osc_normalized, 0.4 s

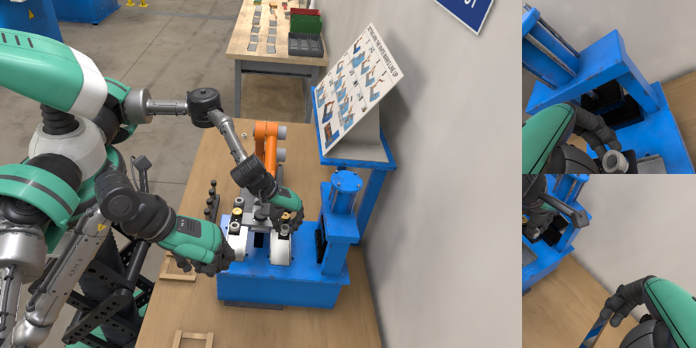R 399 -305 474, 1 0 -100, 98 20 1, 37, tips 15 21 124, 24 73 125, 7 73 126, -10 40 66, -21 39 60. L 564 -58 311, -1 0 -100, -95 -30 1, 17, tips 15 -31 124, 24 -63 126, 5 -63 124, -10 -43 56, -22 -42 51. Base. Camera 493 -673 1005, 0 77 -64, 100 5 6

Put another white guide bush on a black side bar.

[0.000, 0.000, 0.000, 0.000, 0.000, 0.000, 0.23, 0.000, 0.000, 0.000, 0.000, 0.000, 0.000, 0.000, 0.000, 0.000, 0.000, 0.000, 0.000, 0.000, 0.000, 0.000, -0.002, -0.009, -0.052, 0.000, 0.000, 0.000, 0.97, 0.000, 0.000, 0.000, 0.000, 0.000, 0.000, 0.000, 0.000, 0.000, 0.000, 0.000, 0.000, 0.000, 0.000, 0.000, 0.000, 0.000, 0.000]
